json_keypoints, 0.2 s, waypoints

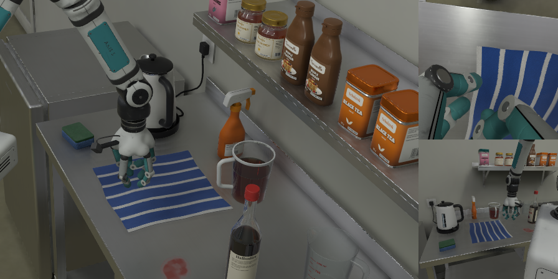R 348 -310 1017, 0 0 -100, 100 -4 0, 33, tips 0 -25 147, -20 7 93, 14 20 146, -14 20 146, -27 -9 147. Camera -972 -830 2060, 81 20 -54, 29 -95 8
{"arm": {"points": [348.6, -309.8, 1137.0, 322.0, -308.9, 1017.0, 374.7, -311.2, 1016.9], "thumb": [0.0, -24.5, 146.6], "index": [-19.9, 6.7, 93.4], "middle": [14.2, 19.7, 146.5], "ring": [-14.2, 19.7, 146.5], "little": [-27.4, -9.1, 147.1]}}

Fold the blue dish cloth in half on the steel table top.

{"arm": {"points": [348.6, -309.8, 1097.0, 321.9, -308.9, 977.0, 374.7, -311.3, 976.9], "index": [-20.2, 6.8, 93.7], "middle": [14.2, 19.3, 146.9], "ring": [-14.2, 19.3, 146.9], "little": [-27.9, -9.5, 147.3]}}
